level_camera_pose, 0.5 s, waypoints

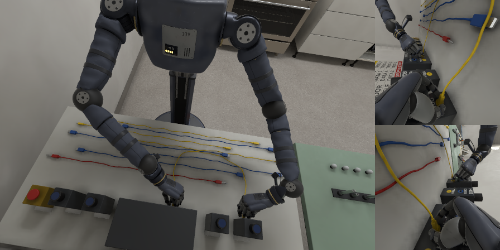R -2 811 74, -3 77 -64, 100 0 -5, 9, tips 17 30 123, 16 64 124, 6 45 65, -10 42 57, -22 41 52. L 296 807 32, -16 76 -62, 97 0 -24, 9, tips 15 -31 123, 16 -66 125, 7 -44 64, -10 -42 58, -22 -41 52. Base. Camera 850, 6 87 49, 100 -7 0
R499703268497577436600500495009t500500500i500500500m500500500r500500500l500500500 L574702258484576438597500476009t500500500i500500500m500500500r500500500l500500500 B500500500

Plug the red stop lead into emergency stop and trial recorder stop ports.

R492691275497577436600500495012t499498501i499503501m500498508r500499506l501498508 L573690264484576438597500476012t500504500i499500500m499501508r500501507l501502507
